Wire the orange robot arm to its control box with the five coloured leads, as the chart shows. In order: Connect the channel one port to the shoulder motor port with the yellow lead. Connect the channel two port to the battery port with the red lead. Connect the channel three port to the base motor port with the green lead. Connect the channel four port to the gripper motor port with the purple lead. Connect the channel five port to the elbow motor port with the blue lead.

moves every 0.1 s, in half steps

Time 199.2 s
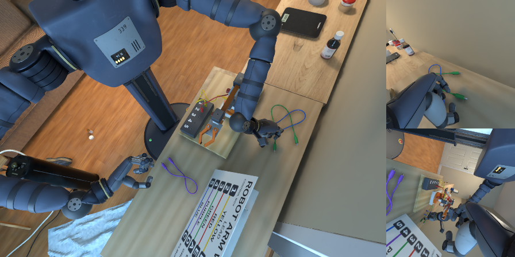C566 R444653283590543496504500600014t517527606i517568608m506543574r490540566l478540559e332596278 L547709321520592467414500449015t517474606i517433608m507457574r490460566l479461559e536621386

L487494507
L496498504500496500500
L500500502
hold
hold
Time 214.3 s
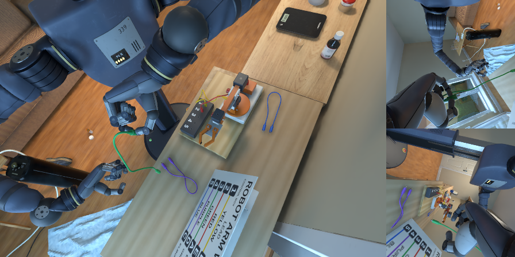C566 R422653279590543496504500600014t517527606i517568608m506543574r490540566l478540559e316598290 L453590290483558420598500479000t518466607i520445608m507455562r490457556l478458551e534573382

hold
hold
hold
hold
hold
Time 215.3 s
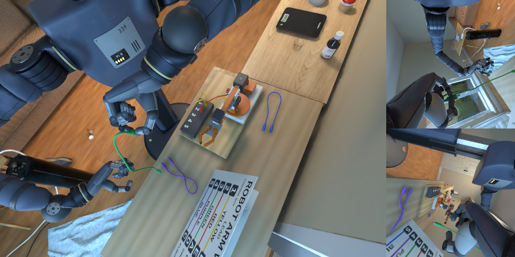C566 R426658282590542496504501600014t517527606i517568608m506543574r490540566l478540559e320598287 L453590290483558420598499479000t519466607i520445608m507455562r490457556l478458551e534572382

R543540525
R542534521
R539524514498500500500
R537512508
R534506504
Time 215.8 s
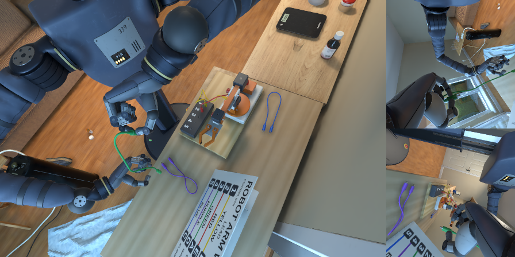C566 R438666287590543496504502600014t517527606i517568608m506543574r490540566l478540559e331600279 L453590290483558420598500479000t519466607i520445608m507455562r490457556l478458551e534572382

R530502501
R524500501
R518500500
R512500499
hold
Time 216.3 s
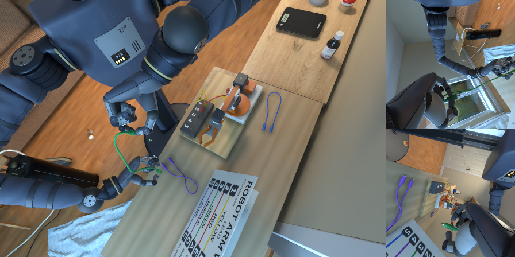C566 R444667287590543496504502600014t517527606i517568608m506543574r490540566l478540559e336601276 L453590290483558420598500479000t519466607i520445608m507455562r490457556l478458551e534572382

hold
hold
R500500500
R502500498
hold
R502500498
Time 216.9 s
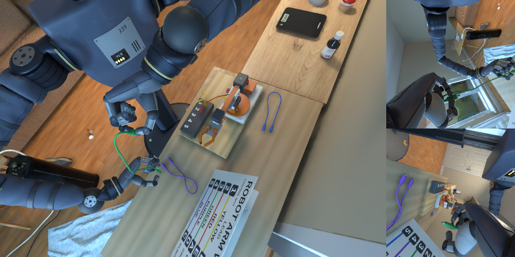C566 R444667286590543496504502600014t517527606i517568608m506543574r490540566l478540559e336601276 L453590290483558420598500479000t519466607i520445608m507455562r490457556l478458551e534573382

hold
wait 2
Rt501505500i501495500
hold
Rt500504500i500495500
Ri500495500
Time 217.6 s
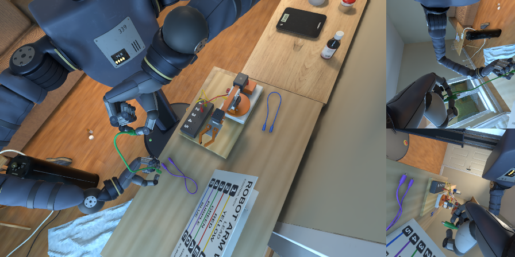C566 R444667286590543496504502600007t518531606i518563608m506543574r490540566l478540559e336601276 L453590290483558420598500479000t519466607i520445608m507455562r490457556l478458551e534573382

Rt500501500i501495500
Rt500502500i501495500
Rt500503500i500495500
Rt500504500i500495500
Ri501495500
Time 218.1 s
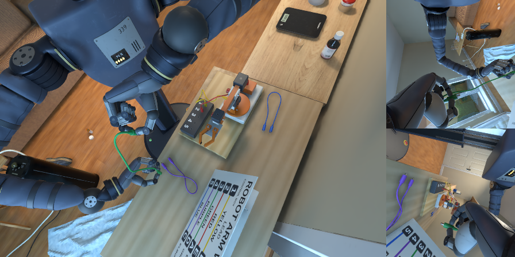C566 R444667286590543496504502600001t517534607i518556608m506543574r490540566l478540559e336601276 L453590290483558420598500479000t519466607i520445608m507455562r490457556l478458551e534573382

Rt500502498i500497498
Rt501507495i502492494m500500497r500500497l501500498
Rt502513492i503488491
Rm500500497r500500497l501500497
Rt501508496i502493495m500500497r500500497
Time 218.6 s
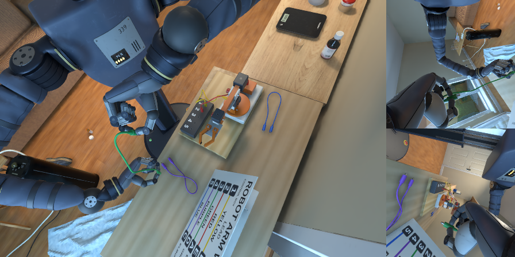C566 R444667286590543496504502600000t518535606i519555608m506543571r490540563l479540557e336601276 L453590290483558420598500479000t519466607i520445608m507455562r490457556l478458551e534573382

Rt500505497i501494496m500500497r500500497l500500498
Rm500500497r500500497l500500498
Rm500500497r500500497l500501498
Rm500500497l500501498
Rm500500497r500501497l500501498
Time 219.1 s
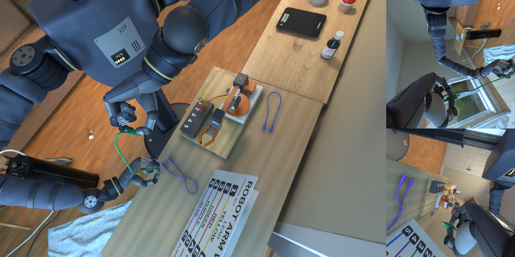C566 R444667286590543496504502600000t518535606i519555608m507544567r490540559l479540554e336601276 L453590290483558420598500479000t519466607i520445608m507455562r490457556l478458551e534573382

R503502506500498500500 L501506506500502500500
R508504519500494502500m500501498l500501498 L505516513502506500500
R518508538498488502500m500501498r499501499 L513532524506510499500
R528514558498482502500 L524548537508516497500
R536522577500478502500 L533564550510522497500
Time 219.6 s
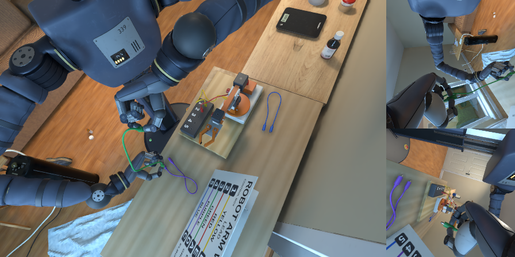C566 R447668292590544501497503600000t518535606i519555608m507544563r490541556l478542551e342602273 L455595294479560423596499474000t519466607i520445608m507455562r490457556l478458551e537579384

R542524591500472502500r500502499 L539578561513526495500t502490495
R545526600498468504500 L543582565513528495500t503488494i501510493
R545526602498470504500e601512477 L547582568513526495500t502487493i501512492e521548543
R545528602498470504500 L546580570513524495500t502485492i502513491e518540550
R545528602498468504500 L548578572511524495500t502484491i503514490e516538552
